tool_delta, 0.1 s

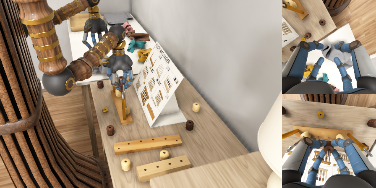R -117 714 1139, 0 100 0, 40 0 91, 32, tips 0 -26 178, 23 0 179, 0 26 178, -27 0 178. L -267 622 1416, 0 100 0, -88 0 -47, 59, tips 0 39 179, 39 0 179, 0 -39 179, -39 0 179. Base. Camera 836, -1 56 83, 100 2 0

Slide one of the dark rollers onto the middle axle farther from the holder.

R500500543499500500485t500511495i483499491m499484492r518501491 L500500500500500500501t500500501i500500500m500500499r500500499 B500500500
